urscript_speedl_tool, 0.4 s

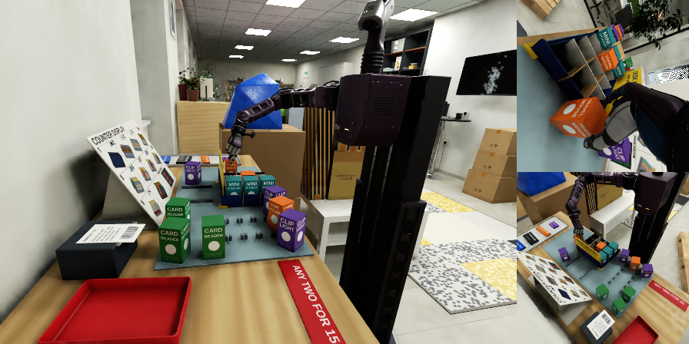R -109 284 1058, -40 91 -8, 20 0 -98, 43, tips 13 1 105, 13 77 106, 5 36 63, -8 34 56, -18 32 50. Base. Camera 386, 1 30 95, 100 -4 0

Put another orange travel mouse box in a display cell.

speedl(in_tool([0.005, 0.000, 0.009, 0.00, 0.00, 0.00]), a=5)
rq_move(137)
set_thumb([0.000, 0.012, 0.000])
set_index([0.000, -0.006, 0.000])
set_middle([0.000, 0.000, 0.000])
set_ring([0.000, 0.000, 0.000])
set_little([0.000, 0.000, 0.000])
set_base([0.000, 0.000, 0.000])
